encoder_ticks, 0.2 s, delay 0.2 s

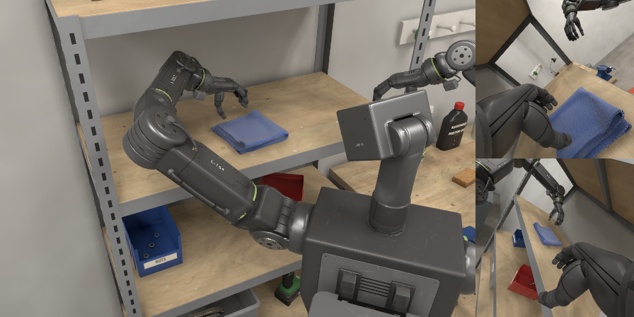R joints 112 28 -72 86 127 -72 -20, 451 25 1503, 1 21 -98, 4 98 21, 53, tips 12 6 104, 17 72 105, 3 72 105, -10 72 102, -23 74 92. L joints 25 135 -28 98 0 62 112, 385 420 1467, 22 -20 -95, -71 64 -30, 54, tips 13 -6 104, 18 -72 105, 3 -72 105, -10 -72 102, -23 -74 92. Torso joints 931. Camera -602 44 2010, 78 29 -55, 34 -94 -1
3325,2363,1232,3026,3488,1229,1825,53,12,6,104,17,72,105,3,72,105,-10,72,102,-23,74,92,2334,3589,1733,3161,2045,2754,3317,54,13,-6,104,18,-72,105,3,-72,105,-10,-72,102,-23,-74,92,931

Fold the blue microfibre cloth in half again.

3325,2363,1232,3025,3488,1228,1825,53,12,6,104,17,72,105,3,72,105,-10,72,102,-23,74,92,2322,3602,1729,3174,2032,2746,3325,43,13,-12,104,18,-67,105,3,-67,105,-10,-67,102,-23,-69,92,931
